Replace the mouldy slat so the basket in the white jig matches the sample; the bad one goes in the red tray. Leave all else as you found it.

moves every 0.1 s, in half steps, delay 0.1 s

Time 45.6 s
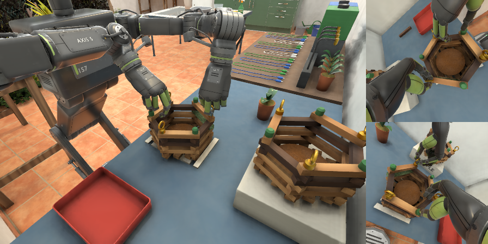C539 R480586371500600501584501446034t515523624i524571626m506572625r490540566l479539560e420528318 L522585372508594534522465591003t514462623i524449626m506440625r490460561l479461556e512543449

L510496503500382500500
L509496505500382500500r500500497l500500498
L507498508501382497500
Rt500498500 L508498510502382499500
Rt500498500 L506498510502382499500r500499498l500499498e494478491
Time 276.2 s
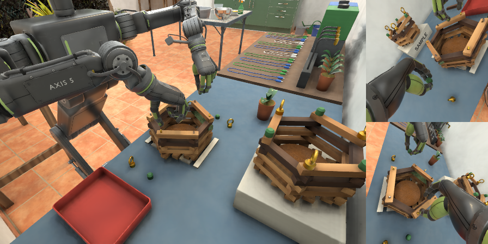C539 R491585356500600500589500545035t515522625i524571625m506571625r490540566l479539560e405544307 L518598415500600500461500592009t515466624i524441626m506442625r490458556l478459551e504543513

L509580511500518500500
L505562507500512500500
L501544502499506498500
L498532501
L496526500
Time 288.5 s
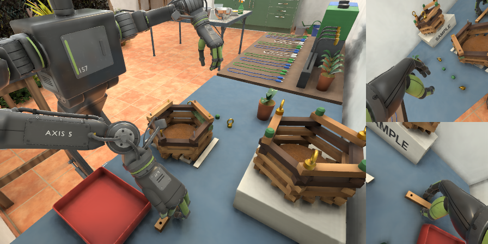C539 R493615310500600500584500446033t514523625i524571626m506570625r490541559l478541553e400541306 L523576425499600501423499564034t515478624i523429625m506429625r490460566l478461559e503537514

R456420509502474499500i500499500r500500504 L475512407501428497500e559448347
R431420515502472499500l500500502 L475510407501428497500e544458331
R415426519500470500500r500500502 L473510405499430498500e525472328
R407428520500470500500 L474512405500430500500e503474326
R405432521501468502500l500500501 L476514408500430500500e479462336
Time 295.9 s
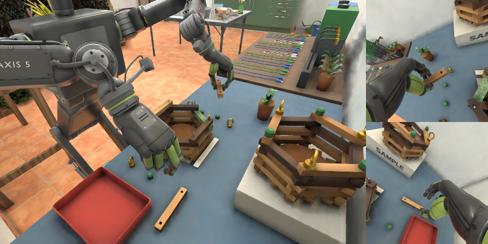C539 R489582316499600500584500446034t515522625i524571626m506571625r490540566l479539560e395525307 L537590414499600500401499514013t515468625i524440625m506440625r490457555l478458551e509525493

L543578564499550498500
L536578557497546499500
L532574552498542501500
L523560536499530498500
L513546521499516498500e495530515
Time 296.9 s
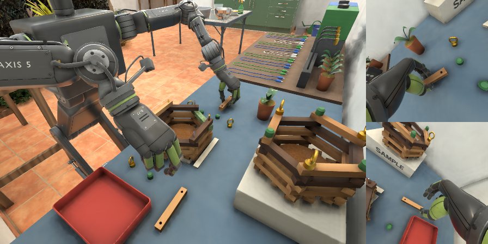C539 R489583316499600500584500446034t515522625i524571626m506571625r490540566l479539560e395525307 L548617430500600500416499555013t515468625i524440625m506440625r490457555l478458551e505542512

hold
Lt501488496
hold
L497496499
L497496497
hold
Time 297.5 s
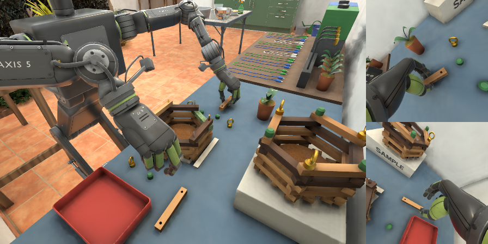C539 R489582316499600499584500446034t515522625i524571626m506571625r490540566l479539560e395525307 L548617429500600500416500555013t515468625i524440625m506440625r490457555l478458551e505542512

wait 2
L498500501
L498504501
L498506501
L497508499
L497508499
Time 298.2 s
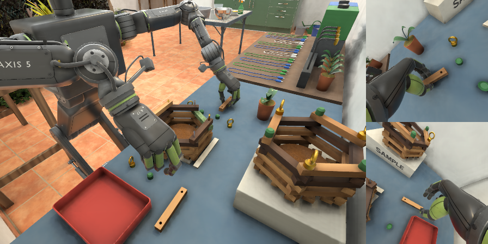C539 R489582316499600500584500446034t515522625i524571626m506571625r490540566l479539560e395525307 L548619429500600500416500555013t515468625i524440625m506440625r490457555l478458551e505543511

L498508501
L498498501
hold
hold
hold
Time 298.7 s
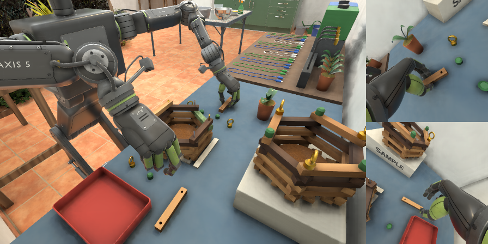C539 R489583316499600500584500446034t515522625i524571626m506571625r490540566l479539560e395525307 L548619429499600500416499555013t515468624i524440625m506440625r490457555l478458551e505543511

hold
hold
R503498514 Lt501493498i499503499m500503499
R511498532 Lt500499500i500501500m500501500
R521498556 Lt500502500i500498500m500498500
R528500575 L496494502t500504500i500496500m500496500
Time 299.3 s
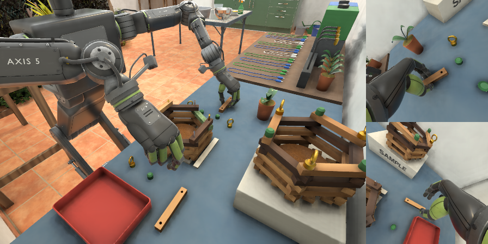C539 R492582323499600500584500446034t515522625i524571626m506571625r490540566l479539560e399524309 L548619429500600500416500555016t515470625i524439625m506439625r490457555l478458551e505543511

R534500590e564484530 L496478502t500507500i500492500m500491500r500501501l500501501
R538500599e572482540 L496456502500502500500t500508500i500491500m500491500r500501502l500500503
R539498601e574486545 L488436507500514500500t500505500i500494500r500502506l500501504
R536500600e574490550 L476422516499528498500r500501504l501502506
R538498599501500497500e571494553 L466412527499534498500r500501507
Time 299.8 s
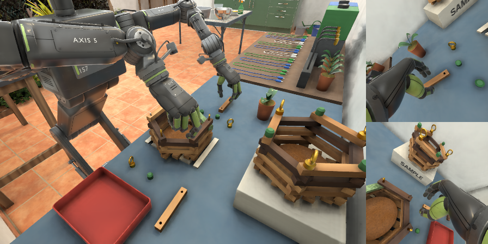C539 R503583350499600500584501446034t515522625i524571626m506571625r490540566l479539560e419520320 L545607431500600500423500563034t515478625i524429625m506429625r490459561l478459555e501540518

R536500595e568498557 L455406533500536500500r500501505l500500502
R530504579e558502552 L448404536500538500500l500500502
R521510558e543506541 L448408536500540500500
R511520532 L451412535501538502500r500500501l501501502
R502524510 L456420531501534502500
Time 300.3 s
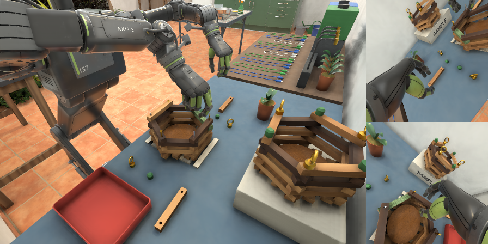C539 R510586369500600500584500446034t515522625i524571626m506571625r490540566l479539560e432521332 L533582441501600500449501586034t515478625i524429625m506429625r490460566l478460559e489543531

R497516499 L466438522501526502500
L478458515501518502500
L489478509500510500500
hold
hold
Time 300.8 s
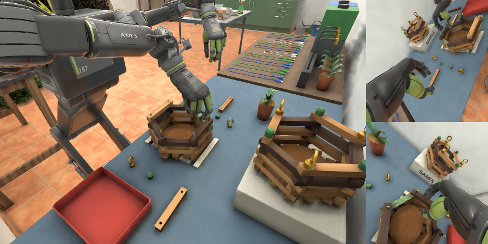C539 R510588369500600500584500446034t515522625i524571626m506571625r490540566l479539560e433522332 L528572445501600499463501593034t515478625i524429625m506429625r490460566l479461560e487544533

hold
hold
R510508492
R522520485
R526528483
R524530484t500506500i500494500m500495500
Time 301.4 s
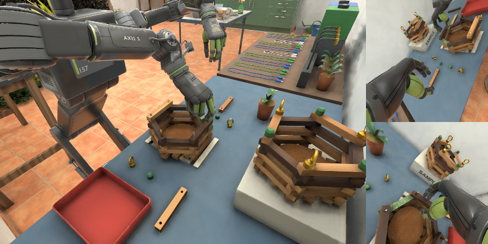C539 R514591367500600500584500446034t515522625i524571626m506571625r490540566l479539560e435526332 L528572445500600500463501593034t515478625i524429625m506429625r490460566l479461560e487544533

R513532488
R502530495t500506500i500493500m500495500
R497518499t500505500i500494500m500495500
Rt500505500i500494500m500495500
Rt500505500i500493500m500495500
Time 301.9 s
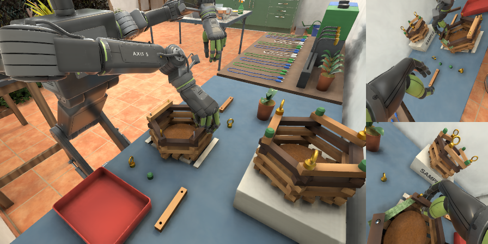C539 R517599365500600500584500446018t515530625i524562626m506564625r490540566l479539560e436530332 L528572445500600500463501593034t515478625i524429625m506429625r490460566l479461560e487544533

Rt500501500i500498500m500495500
Rt500503499i500497499m500499499
Rt500508498i499495498m500497498r500500499l500500499
Rt501512497i499492498m500495498r500500497l500500497
Rm500494498l501500497
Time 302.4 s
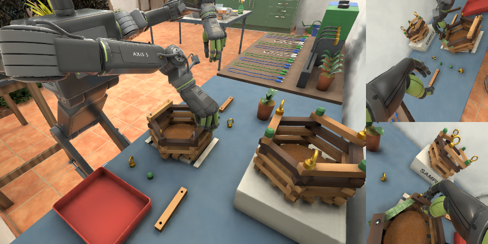C539 R517599365500600500584500446009t515535624i524558626m506560625r490540565l479539558e436530332 L528572445500600500463501593034t515478625i524429625m506429625r490460566l479461560e487544533

Rr500500497
Rt500509497i498493498r500500497l501500497
R498496501t500510497r500500497
R498484501e500486506
R497470499r500501497l500500498
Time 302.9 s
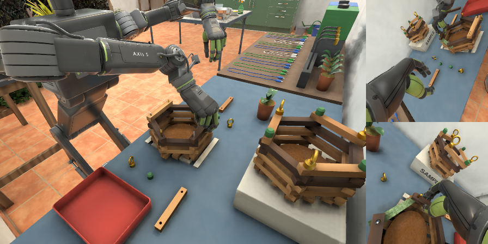C539 R517598365500600500584500446008t515535624i523558626m506558625r490540560l480539554e436529333 L528573445500600500463501593034t515478625i524429625m506429625r490460566l479461560e487544533

R497458499
R496456500
R497458499i499492497r499501498l500501499
R497462499
R497476499
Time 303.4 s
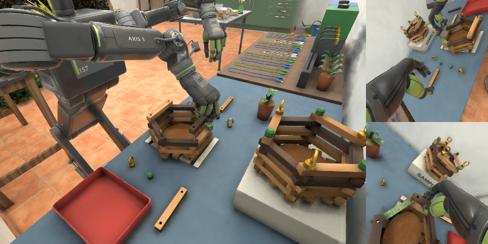C539 R517587365500600500584500446011t515533625i524558626m506560625r490541557l479540552e434524333 L528572445500600500463501593034t515478625i524429625m506429625r490460566l479461560e487544533

Rt502513496i499493497r500501499l500501499
hold
hold
Ri499492498r500501499l500501500
R496498502
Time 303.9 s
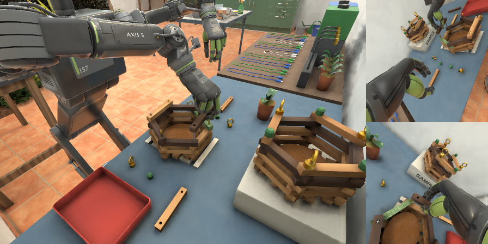C539 R517586365500600500584500446013t515532625i524559626m506560625r490542556l479541551e434524333 L528572445500600500463501593034t515478625i524429625m506429625r490460566l479461560e487544533

R495498498
R493496483
R492496464
R489498440e476498473
R483498421
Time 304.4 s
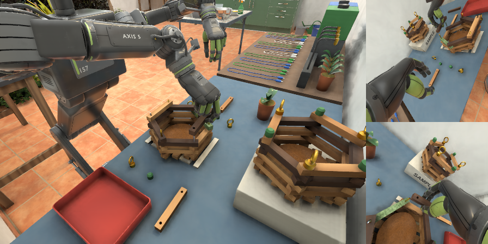C539 R516586357500600500584500446013t515532625i525559626m506560625r490543556l478542551e431524329 L528572445500600499463501593034t515478625i524429625m506429625r490460566l479461560e487543533

R481494406
R480496398
R480498396
R478506399e458512465
R481528406t503514496i498492497e467520472
